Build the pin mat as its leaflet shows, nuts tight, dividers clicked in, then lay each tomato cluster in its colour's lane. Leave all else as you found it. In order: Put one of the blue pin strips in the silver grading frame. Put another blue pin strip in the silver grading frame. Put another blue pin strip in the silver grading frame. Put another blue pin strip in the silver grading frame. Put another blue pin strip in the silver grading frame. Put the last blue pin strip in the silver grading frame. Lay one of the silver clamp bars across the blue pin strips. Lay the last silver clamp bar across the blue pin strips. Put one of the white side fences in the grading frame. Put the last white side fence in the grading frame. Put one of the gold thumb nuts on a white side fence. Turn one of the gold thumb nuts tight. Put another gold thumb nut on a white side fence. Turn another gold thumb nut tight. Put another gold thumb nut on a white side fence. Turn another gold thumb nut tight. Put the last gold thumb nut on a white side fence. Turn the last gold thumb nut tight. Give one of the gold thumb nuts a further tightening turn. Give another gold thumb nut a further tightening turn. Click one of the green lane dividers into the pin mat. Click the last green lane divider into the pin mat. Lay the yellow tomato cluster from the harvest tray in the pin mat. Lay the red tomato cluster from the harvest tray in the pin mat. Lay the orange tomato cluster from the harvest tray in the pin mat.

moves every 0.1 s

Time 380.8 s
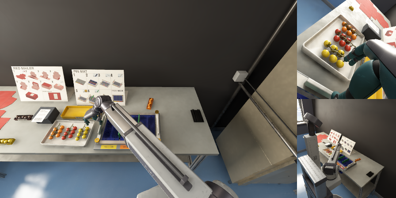C545 R410679372500600500400500504068t515506622i524589622m507589623r492531578l482532570e452628356 E501546

B497539500
B497533500
B498527500
B499521500
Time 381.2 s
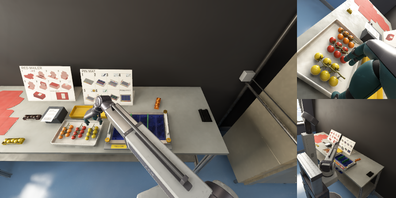C545 R410679372500600500400500504068t515506622i524589622m507589623r492531578l482532570e455627356 E501546

B499514500
B499507500
hold
hold
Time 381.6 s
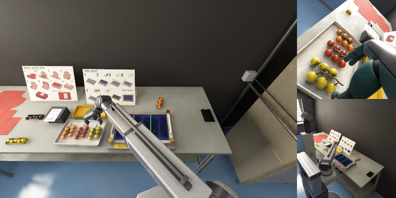C545 R410679372499600500400499504068t515506622i524589622m507589623r492531578l482532570e455627356 E501546

hold
hold
hold
hold
